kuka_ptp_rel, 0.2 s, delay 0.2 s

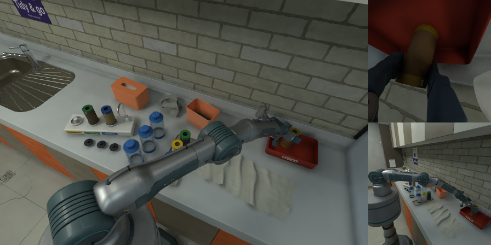R joints 25 87 33 0 10 0, 884 -406 82, 69 -33 -65, 43 90 0, 55. Torso joints 391. Base. Camera 49 -263 901, 56 33 -76, 53 -85 1

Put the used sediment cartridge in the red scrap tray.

PTP_REL {A1 0.00, A2 -0.04, A3 0.07, A4 0.02, A5 -0.04, A6 -0.02}
GRIP(69.6)
